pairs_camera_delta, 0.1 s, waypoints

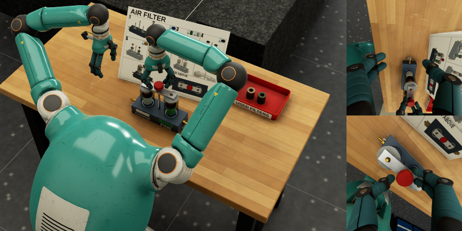R -55 -113 1807, 0 64 77, 96 -21 17, 40, tips 0 -29 145, 12 28 146, -12 28 146. L -249 -185 1831, 0 64 77, 50 -67 55, 79, tips 0 49 145, 12 -47 146, -12 -47 146. Base. Camera 2337, 0 -64 -77

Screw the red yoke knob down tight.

R: position x=+0 y=+1 z=-2 rotation rx=-0.1 ry=-35.9 rz=-42.6 grip=+5 thumb thumb_x=+0 thumb_y=-3 thumb_z=+0 index index_x=+0 index_y=+3 index_z=+0 middle middle_x=+0 middle_y=+3 middle_z=+0 | L: position x=+0 y=+0 z=+0 rotation rx=-0.2 ry=+0.5 rz=+0.4 grip=-1 thumb thumb_x=+0 thumb_y=+0 thumb_z=+0 index index_x=+0 index_y=+1 index_z=+0 middle middle_x=+0 middle_y=+0 middle_z=+0 | base forward=+0 left=-1 turn_left=+0.0
